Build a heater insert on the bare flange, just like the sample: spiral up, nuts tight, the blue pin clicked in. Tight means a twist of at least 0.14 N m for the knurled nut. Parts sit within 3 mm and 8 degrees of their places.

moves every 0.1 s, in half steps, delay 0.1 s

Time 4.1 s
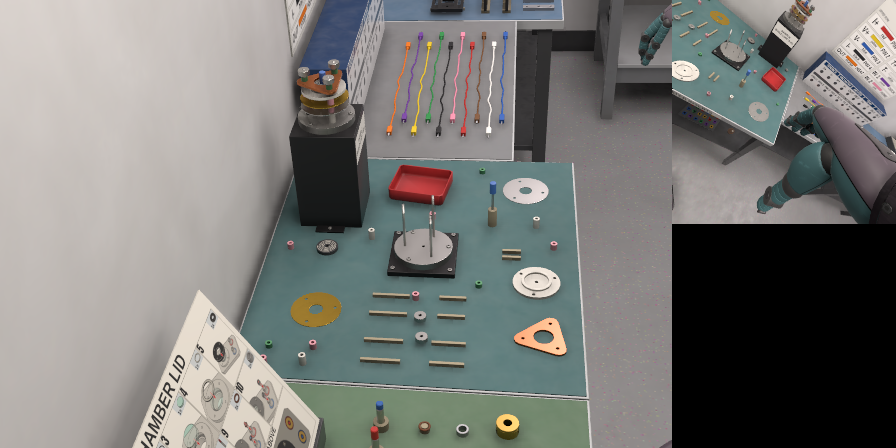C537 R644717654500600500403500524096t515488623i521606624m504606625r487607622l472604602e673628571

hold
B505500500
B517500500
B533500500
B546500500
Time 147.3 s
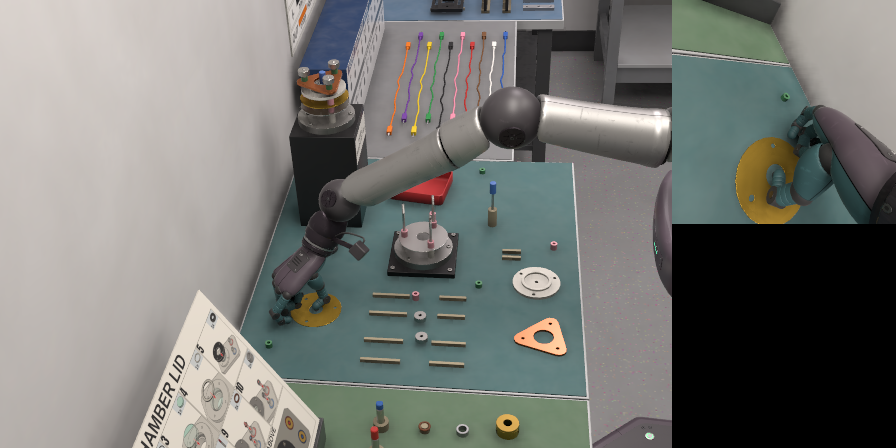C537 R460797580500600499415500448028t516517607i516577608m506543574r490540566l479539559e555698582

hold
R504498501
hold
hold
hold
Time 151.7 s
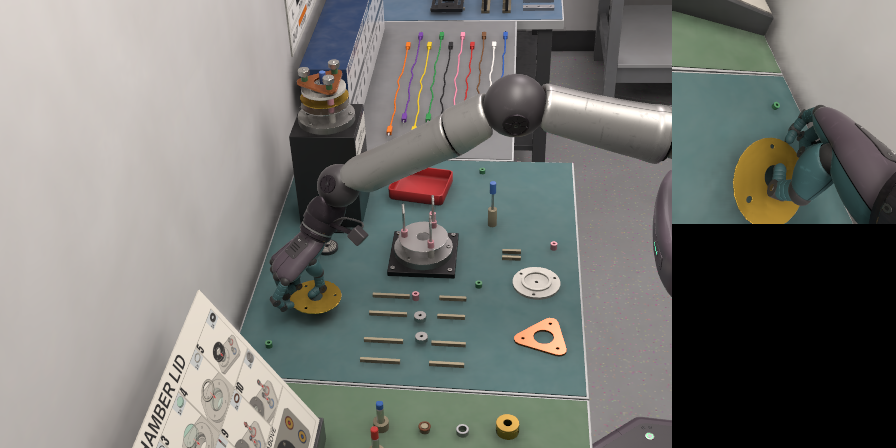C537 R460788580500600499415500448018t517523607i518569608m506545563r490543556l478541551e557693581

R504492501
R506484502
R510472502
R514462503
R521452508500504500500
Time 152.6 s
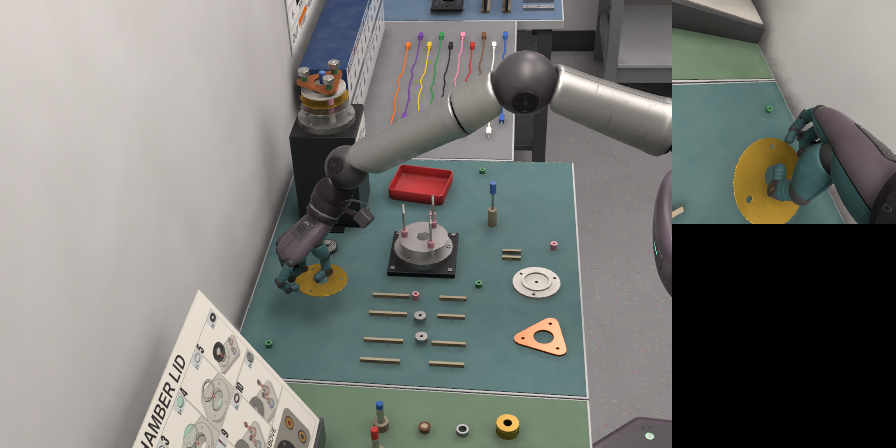C537 R465777582500600499411500454018t517523607i518569608m506545563r490543556l478541551e562678580

R542466524501532498500
R544466527501534498500e529446474
R544466527500534500500e530450470
R542466526500534500500e530454470
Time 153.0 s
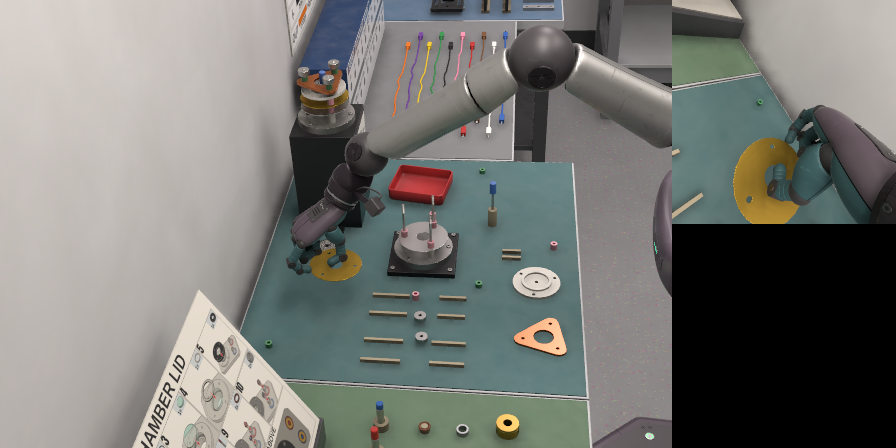C537 R472771586500600499404500472018t517523607i518569608m506545563r490543556l478541551e568667576

R542468526500534500500
R542466526503534499500
R544466527503534499500
R542466526500534500500
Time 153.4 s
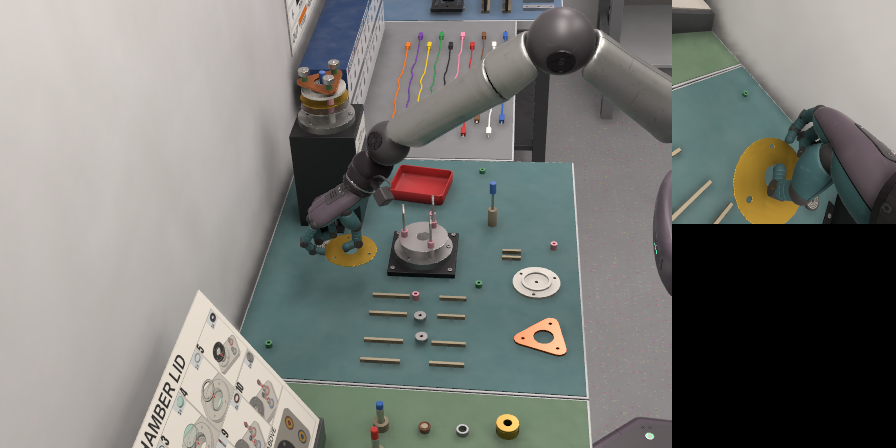C537 R479766591500600500400500493018t517523607i518569608m506545563r490543556l478541551e573660571

R544470527500532500500
R544474531500532500500
R547478534501534498500t499504498i500495499
R551484540501534498500
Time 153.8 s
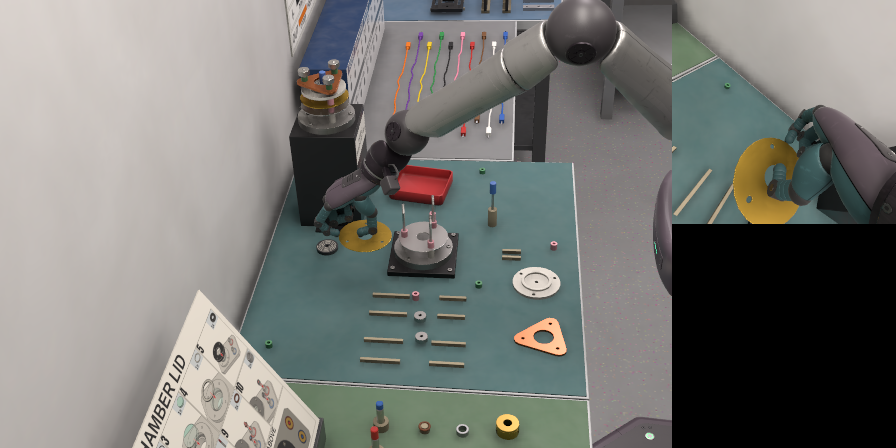C537 R487761595499600499401500513018t517523607i518569608m506545563r490543556l478541551e579655566

R553490547500534500500
R554494551500534500500
R555496554500534500500
R557498555501534498500
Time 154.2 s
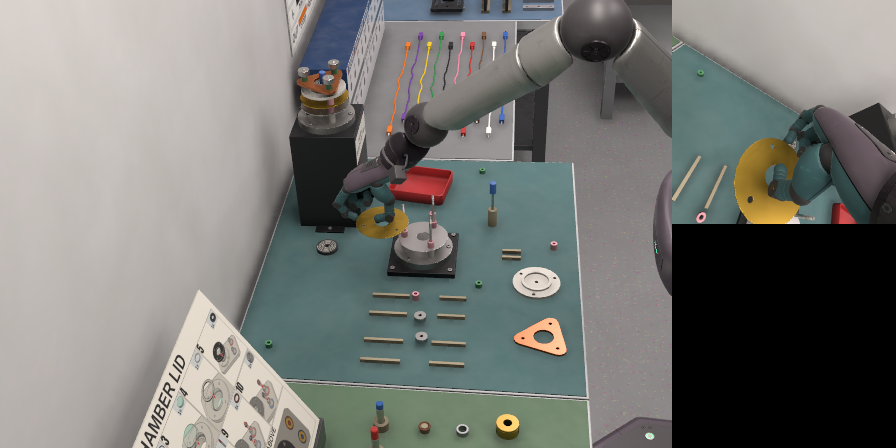C537 R495760604499600499406500534018t517524607i517569608m506545563r490543556l478541551e582652562

R557500553501534498500e505502470
R555500554500532500500e501504473
R554502551500530500500
R549504548500524500500
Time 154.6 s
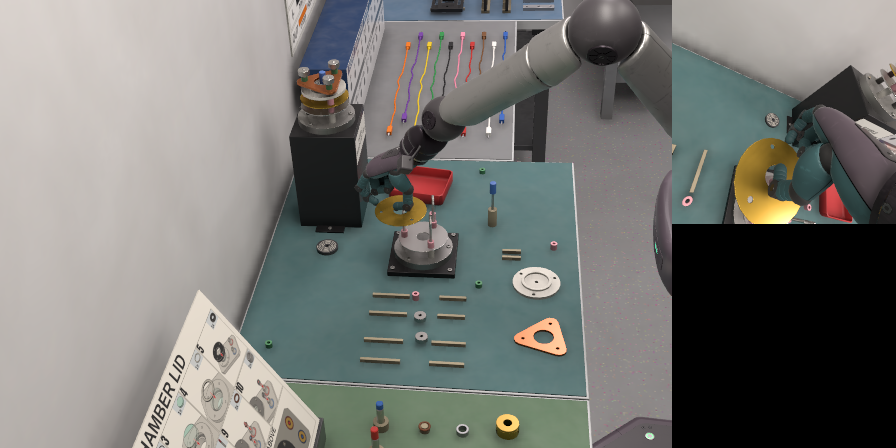C537 R505760613499600499415500552018t517524607i517569608m506545563r490543556l478541551e583652558

R543506541501520498500
R534508536
R526510527500506500500
R522510523500504500500
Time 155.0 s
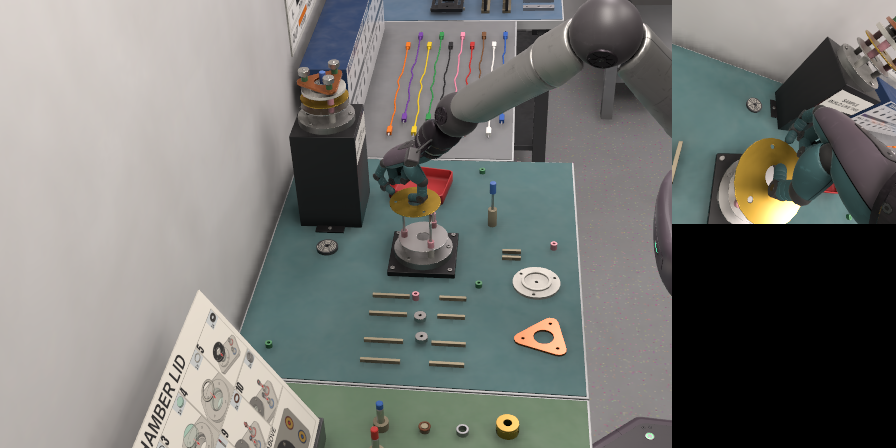C537 R512761620500600500421500561018t517524607i517569608m506545563r490543556l478541551e583651559

R517506517
R510504512
R506502506
R505502504
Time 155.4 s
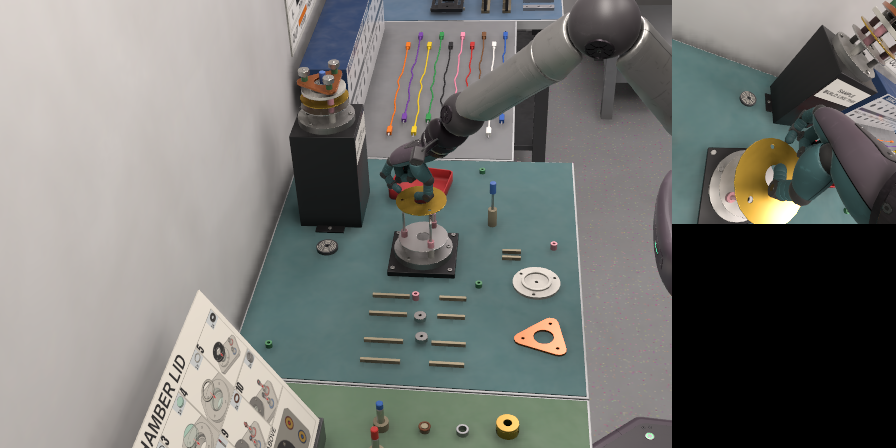C537 R514762623500600500422500562018t517524607i517569608m506545563r490543556l478541551e583651562

R504500501
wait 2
R502500501
R502502501499500502500
R501506503
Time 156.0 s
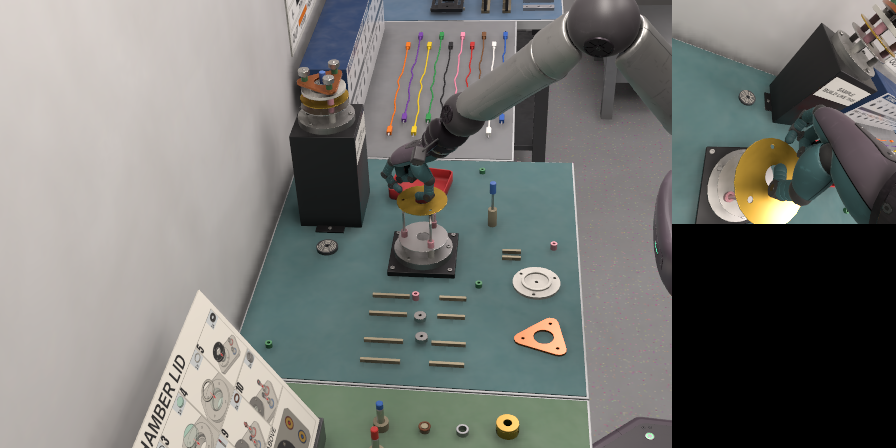C537 R514763623500600500422500562018t517524607i517569608m506545563r490543556l478541551e583650563

R503506503499502502500
R503506503
R504504501
R504502501
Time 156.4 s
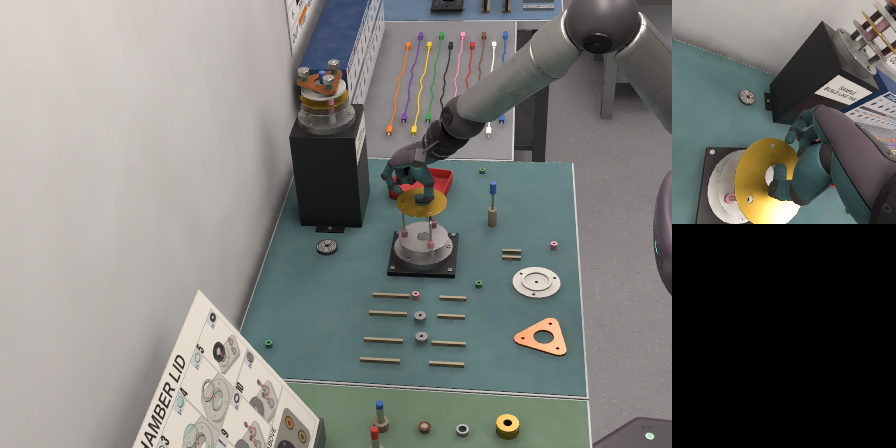C537 R514764623499600500422499563018t517524607i517569608m506545563r490543556l478541551e583650565

R504502501
hold
R502502501
R502502501
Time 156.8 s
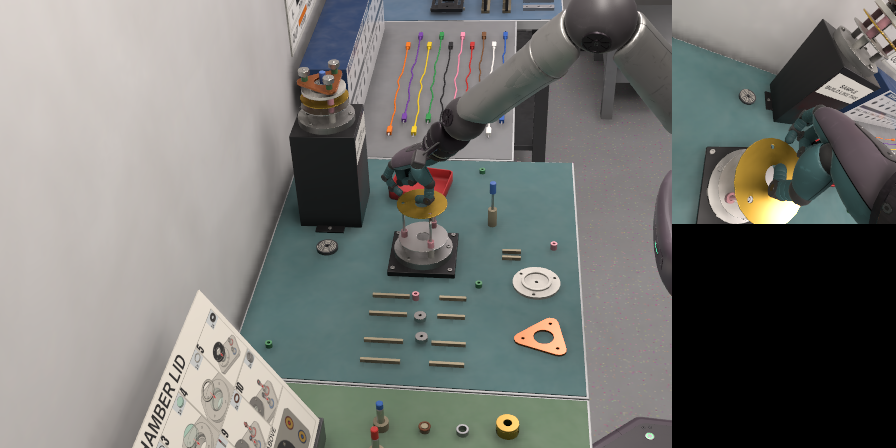C537 R514765623499600500422500563018t517524607i517569608m506545563r490543556l478541551e583650566

R504502501
R504502501
R504502501
R502502501
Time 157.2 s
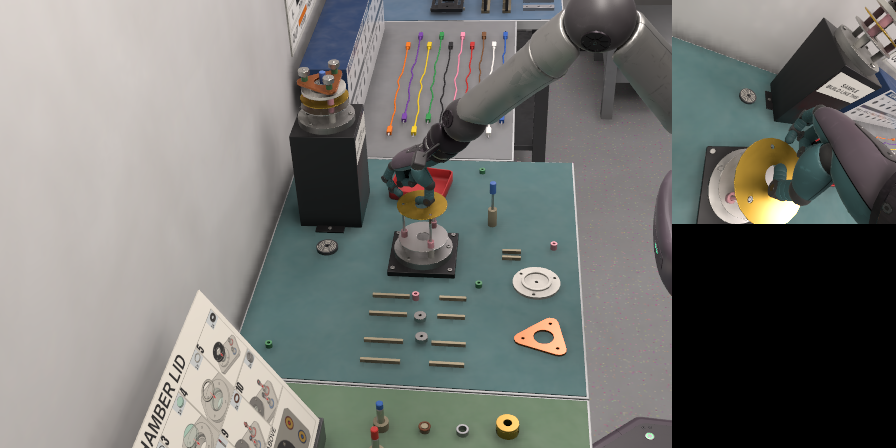C537 R514765623499600500422499563018t517524607i517569608m506545563r490543556l478541551e583650566

R502504501
R502506501
R502508501
R504510501
